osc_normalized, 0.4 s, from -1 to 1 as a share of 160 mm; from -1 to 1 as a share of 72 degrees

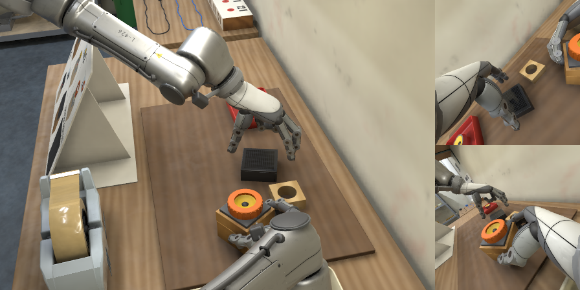R 574 108 48, -36 79 -50, 91 41 0, 66, tips 12 10 134, 25 92 135, 7 92 136, -11 93 131. L 667 267 65, 1 1 -100, -89 46 0, 102, tips 9 9 134, 26 -110 135, 7 -110 135, -11 -44 71. Base. Camera 341 -431 668, 25 75 -61, 93 -35 -5

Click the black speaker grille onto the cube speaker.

[0.000, 0.000, 0.000, 0.000, 0.000, 0.000, 0.02, 0.000, 0.000, 0.000, 0.000, 0.000, 0.000, 0.000, 0.000, 0.000, 0.000, 0.000, 0.000, -0.004, 0.009, -0.146, -0.009, 0.007, 0.000, -0.45, 0.015, -0.084, 0.007, -0.001, 0.088, 0.001, 0.000, 0.088, 0.000, 0.000, 0.000, 0.000, 0.000, 0.000, 0.000]
